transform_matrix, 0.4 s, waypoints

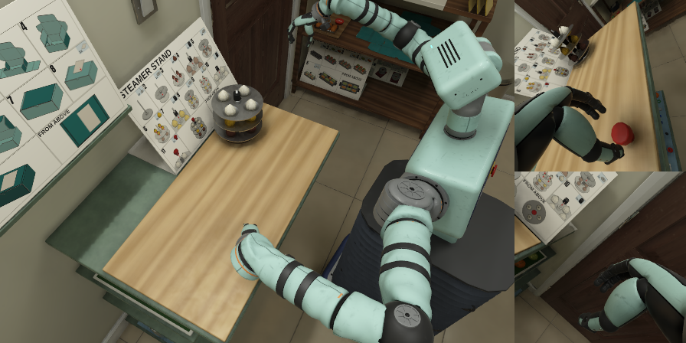R 643 -228 1026, 0 0 -100, 99 13 0, 43, tips 13 12 104, 20 67 105, 5 68 106. L 357 447 931, 0 0 -100, -71 71 0, 50, tips 13 -8 104, 20 -70 105, 5 -71 105. Base. Camera 126 767 1795, 33 -49 -81, -81 -58 1
right matrix: -0.132 0.991 0.003 0.643 0.991 0.132 0.001 -0.228 0.001 0.003 -1.000 1.026; gripper: 0.043; thumb: 0.013 0.012 0.104; index: 0.020 0.067 0.105; middle: 0.005 0.068 0.106
left matrix: -0.708 -0.706 0.002 0.357 -0.706 0.708 0.004 0.447 -0.005 0.001 -1.000 0.931; gripper: 0.050; thumb: 0.013 -0.008 0.104; index: 0.020 -0.070 0.105; middle: 0.005 -0.071 0.105
base: 0.000 0.000 0.000

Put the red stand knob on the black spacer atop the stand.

right thumb: 0.013 0.011 0.104; middle: 0.005 0.067 0.106
left matrix: -0.708 -0.707 0.001 0.358 -0.707 0.708 0.001 0.446 -0.001 0.000 -1.000 0.896; gripper: 0.036; thumb: 0.013 -0.018 0.104; index: 0.020 -0.061 0.105; middle: 0.005 -0.063 0.105
